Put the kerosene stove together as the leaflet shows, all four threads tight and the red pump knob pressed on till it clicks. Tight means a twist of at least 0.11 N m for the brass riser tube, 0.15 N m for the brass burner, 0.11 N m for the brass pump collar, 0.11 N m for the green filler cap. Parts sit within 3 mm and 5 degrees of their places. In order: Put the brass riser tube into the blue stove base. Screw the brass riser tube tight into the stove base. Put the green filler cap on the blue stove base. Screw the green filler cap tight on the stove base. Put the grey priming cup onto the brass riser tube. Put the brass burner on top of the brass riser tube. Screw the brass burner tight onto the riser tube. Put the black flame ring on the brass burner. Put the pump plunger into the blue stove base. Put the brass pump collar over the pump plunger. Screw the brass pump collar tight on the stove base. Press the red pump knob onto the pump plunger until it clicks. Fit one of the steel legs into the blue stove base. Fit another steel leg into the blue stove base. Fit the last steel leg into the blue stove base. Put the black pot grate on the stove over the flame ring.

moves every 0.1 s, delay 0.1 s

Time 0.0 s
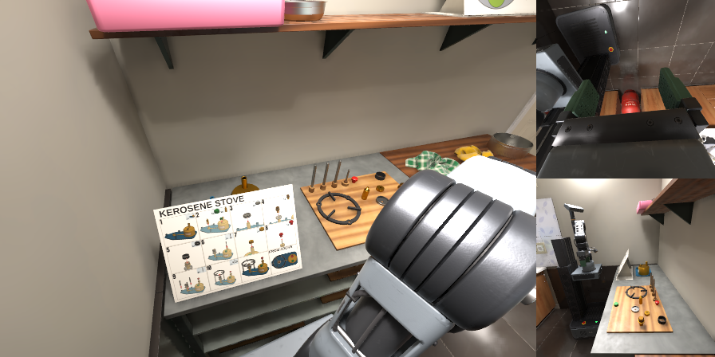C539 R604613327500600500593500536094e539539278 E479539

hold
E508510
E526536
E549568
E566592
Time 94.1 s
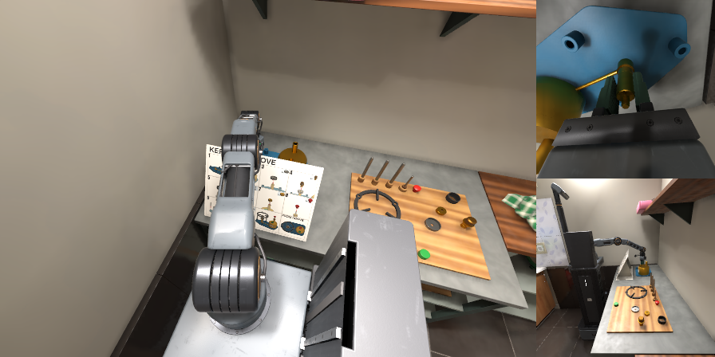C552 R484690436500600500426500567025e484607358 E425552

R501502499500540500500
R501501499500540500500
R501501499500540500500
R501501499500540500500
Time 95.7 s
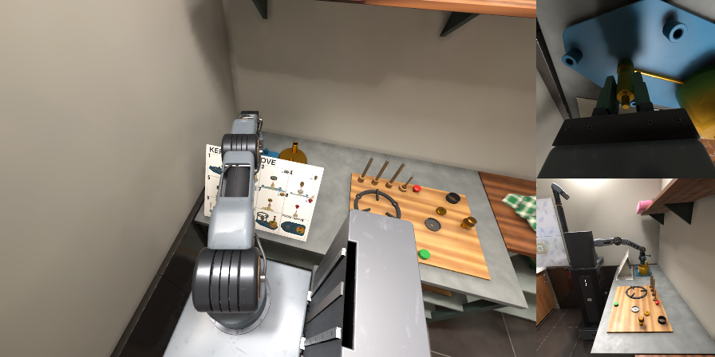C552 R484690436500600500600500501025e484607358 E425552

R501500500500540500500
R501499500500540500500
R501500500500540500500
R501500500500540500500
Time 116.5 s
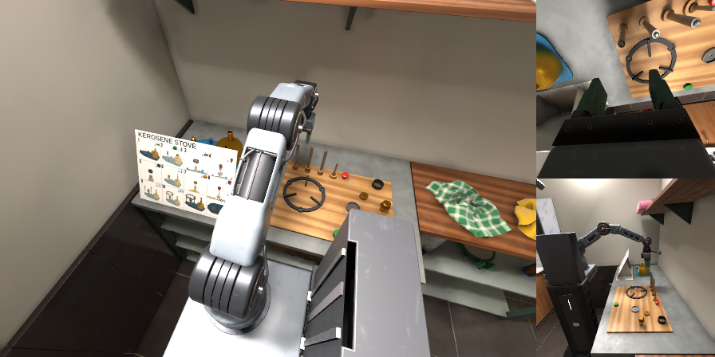C551 R532649421501600503594500465066e506572347 E425552

hold
hold
hold
hold
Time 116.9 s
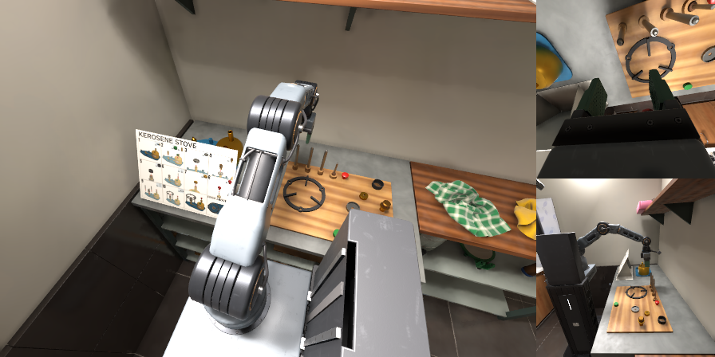C551 R532648422501600504594500465066e507572349 E425552

hold
hold
hold
hold
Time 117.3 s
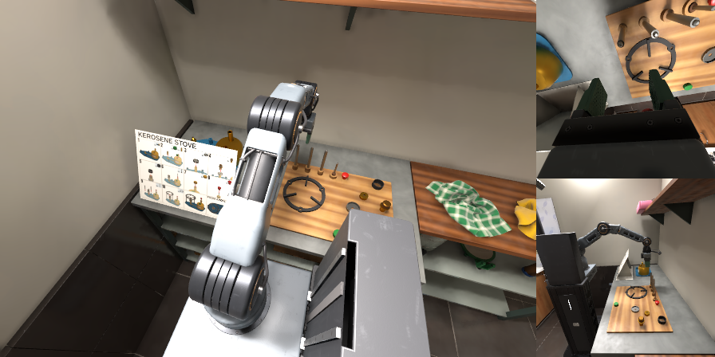C551 R532649421501600503594500465066e506572347 E425552

hold
hold
hold
hold
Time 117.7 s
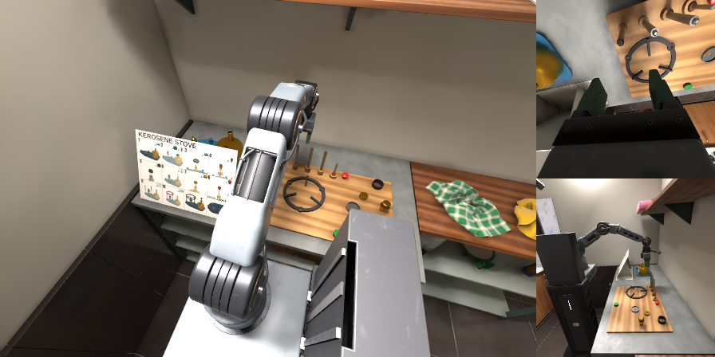C551 R532649422501600504594500465066e506572348 E425552

hold
hold
hold
hold
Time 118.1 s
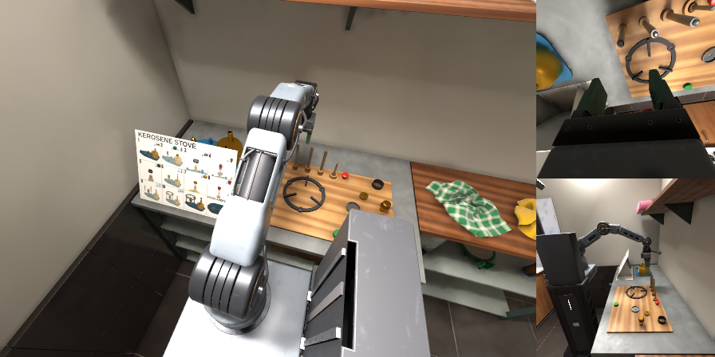C551 R532649421501600503594500465066e506572347 E425552

R500501501 B498500498
B489500488
B478500474
R504502503 B471500466
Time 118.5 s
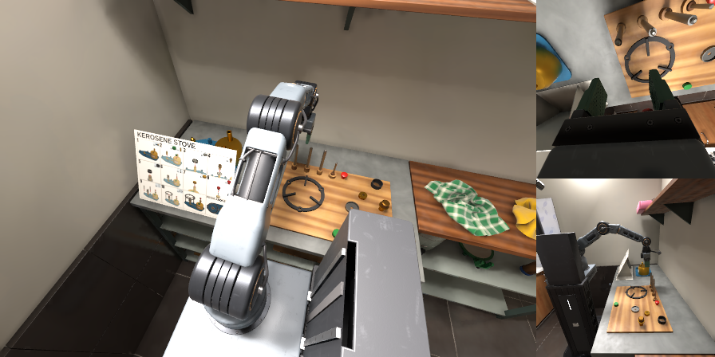C551 R532649421502600503594500465066e509571347 E425552

B475500468
hold
hold
R498500502
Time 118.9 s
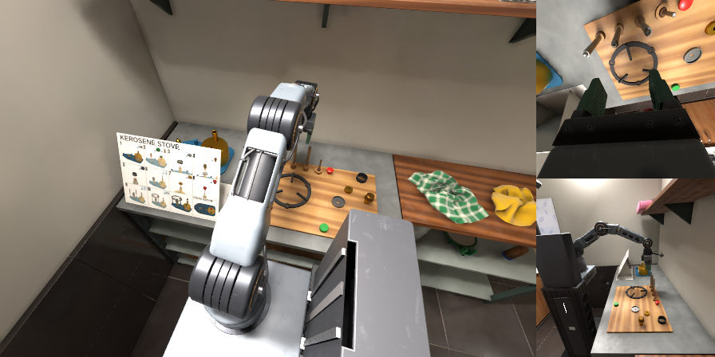C551 R532649421501600503594500465066e507571346 E425552

R499498499
hold
hold
hold
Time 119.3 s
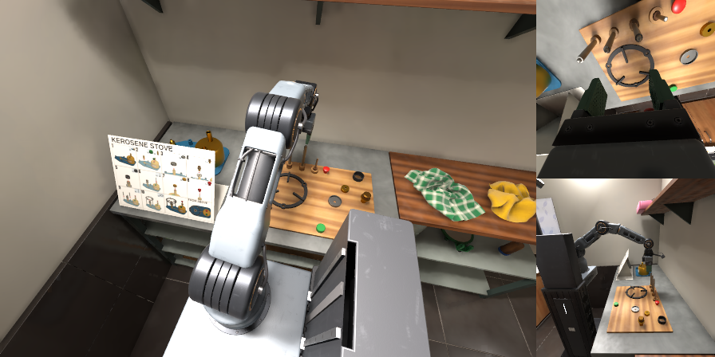C552 R531649418501600503594500465066e505568342 E425552

hold
hold
hold
B496500501
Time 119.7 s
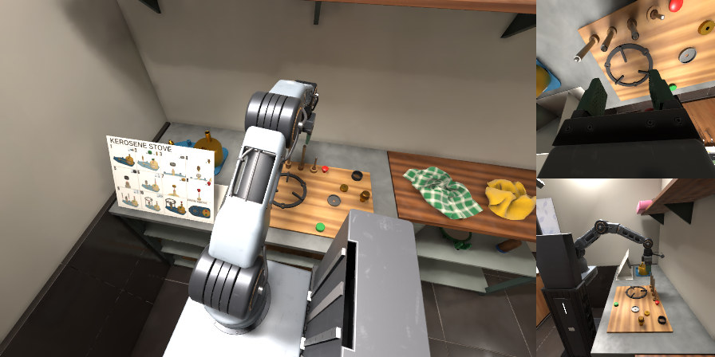C552 R531649417501600503594500465066e504568341 E425552

R500500500 B485500501
B470500497
B456500488
B446502478
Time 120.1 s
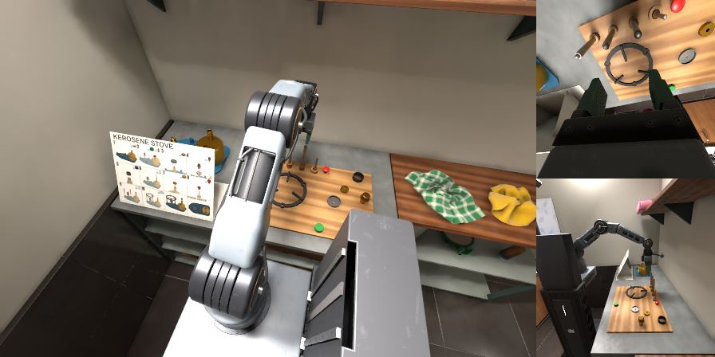C552 R531649417501600503594500465066e506568340 E425552

R502500500 B443503468
B447503458
B458503453
B481502472
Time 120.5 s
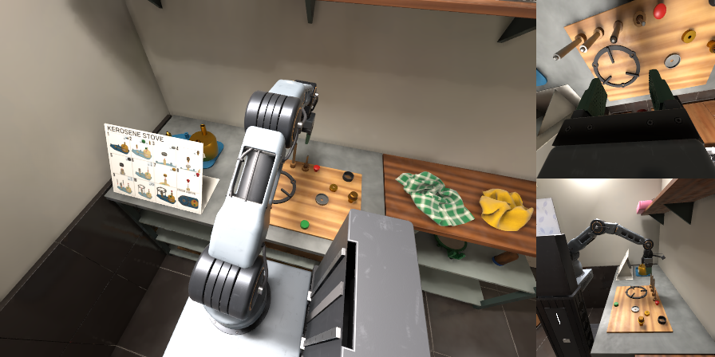C552 R531649417502600503594500465066e508568340 E425552

hold
R489501502
hold
hold
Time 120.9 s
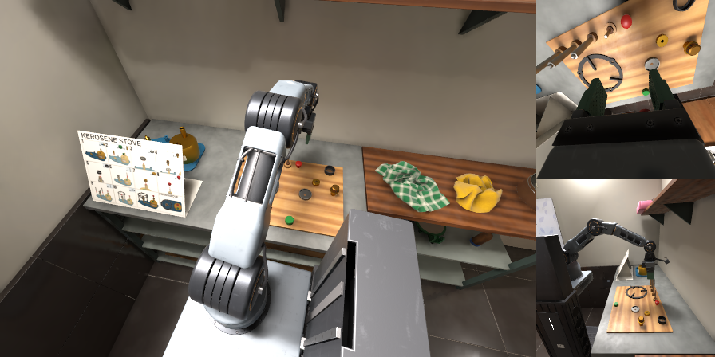C552 R531649417501600503594500465066e505568341 E425552

R500499500
hold
hold
hold
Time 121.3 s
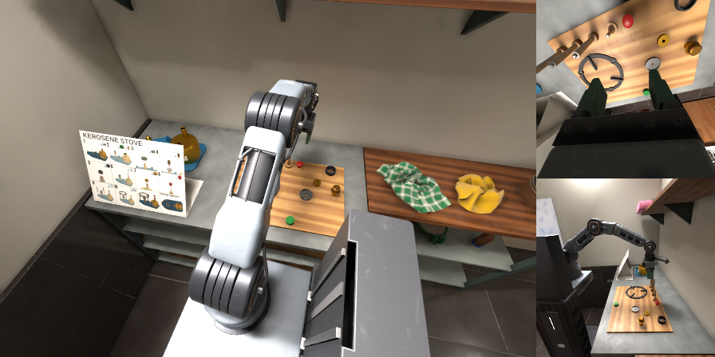C552 R531649417501600503594500465066e504568341 E425552

hold
R499503488500499500496 B500500500
R497507475499498500500
R495507467499497500500
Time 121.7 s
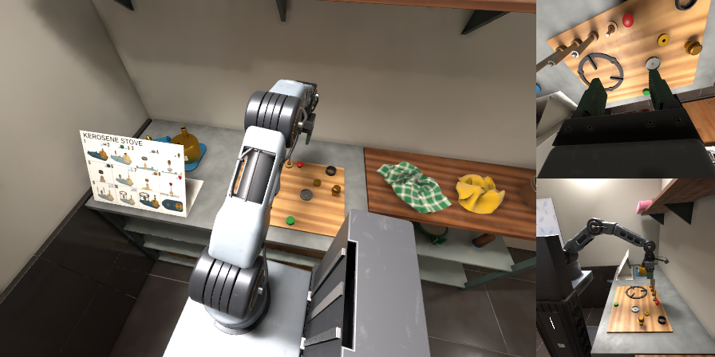C552 R531650413501600503594500466066e504564338 E425552

R495508464499496500500
R496509462499496501500
R496510459499496501500
R494511458499496500500
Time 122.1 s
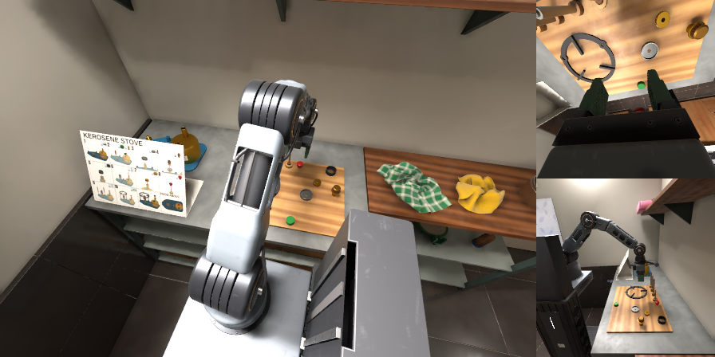C552 R529654398500600502596500472062e503555330 E425552

R493512458498496500500
R495515460498496500500
R497519463499497500500
R496524466499497501500
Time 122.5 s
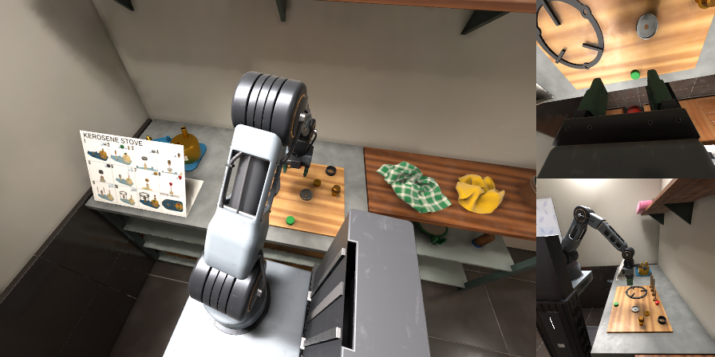C552 R526660380500600500597500478062e502550324 E425552

R495527469499497501500
R496529472500497500500
R496529474
R497525478500498500500
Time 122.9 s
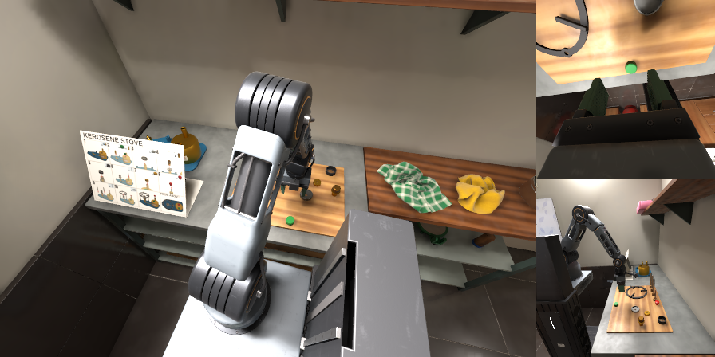C552 R524672366500600500598500482062e505552325 E425552

R497522480500498500500
R498517484500498500500
R498513488
R499507493
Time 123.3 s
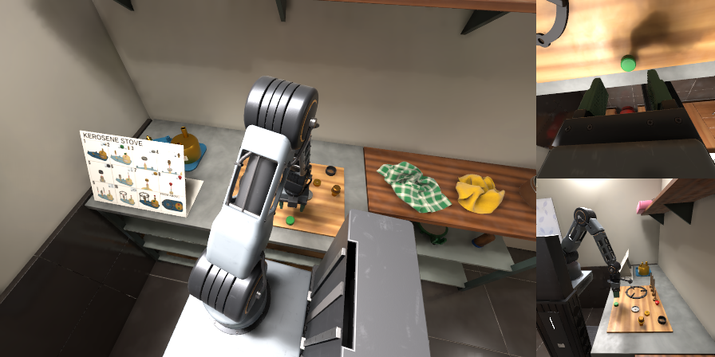C552 R523681358500600500599500485062e508555327 E425552

hold
hold
hold
hold
R500503500500496500494
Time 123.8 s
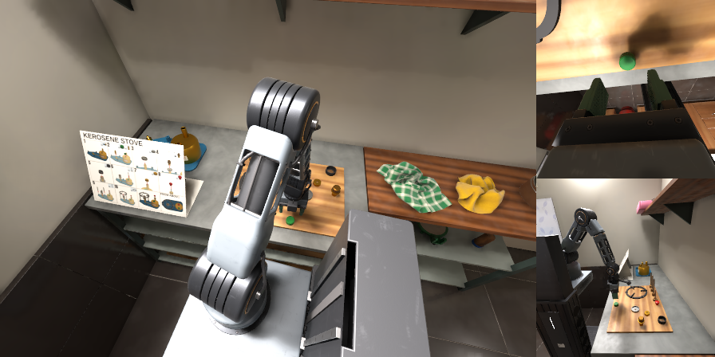C552 R523682357500600500599500485062e508555327 E425552

R500506499500492500500
R500508499500488500500
R500508500500485500500
R500508500499484500500
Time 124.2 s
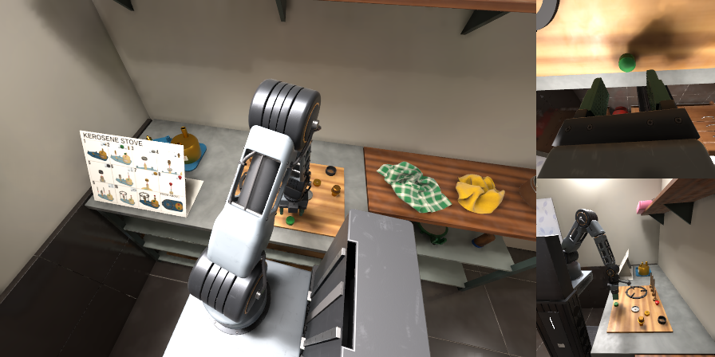C552 R523685357500600500600500499056e509557329 E425552

R500508500500484499500
R500508500500484499500
R500508499500484500500
R501508499500484500503
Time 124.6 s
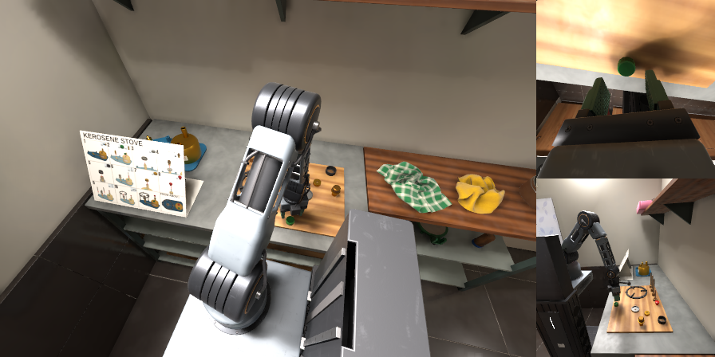C552 R523689357500600500597500523056e510560332 E425552

R500508499500484500500
R500509499500484500500
R500509499500484500500
R501509498500484500495
